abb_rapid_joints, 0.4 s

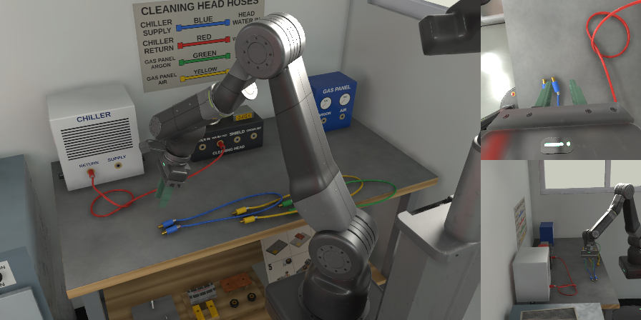R joints -34 33 91 25 44 -68, 471 289 86, 3 38 -92, 100 -7 1, 34. Torso joints 451. Base. Camera -444 474 802, 76 -35 -54, -42 -91 0
MoveAbsJ [-34.3,33.0,91.0,25.1,44.2,-68.4], vmax, fine, tool0;
g_MoveTo 34.4;
Set_torso [450.5];
Set_base [0.0,0.0,0.0];

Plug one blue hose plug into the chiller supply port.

MoveAbsJ [-33.4,33.3,93.4,27.2,45.0,-77.5], vmax, fine, tool0;
Set_base [0.1,0.0,0.0];
